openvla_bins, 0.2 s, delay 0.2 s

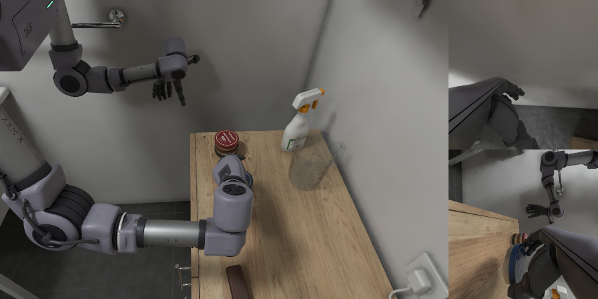R 40 81 757, 48 17 86, -58 -67 46, 69, tips 15 6 125, 25 93 125, 5 86 125, -14 83 121, -35 80 111. L -189 -191 1092, 11 83 54, 64 35 -68, 96, tips 15 12 123, 26 -105 124, 5 -106 125, -16 -106 122, -40 -102 103. Camera 712, 4 -68 -73

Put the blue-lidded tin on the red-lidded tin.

123 97 151 128 130 130 143 128 128 128 128 128 128 128 128 128 128 128 128 128 128 128 128 128 128 128 128 128 255 128 128 128 128 128 128 128 128 128 128 128 128 128 128 128
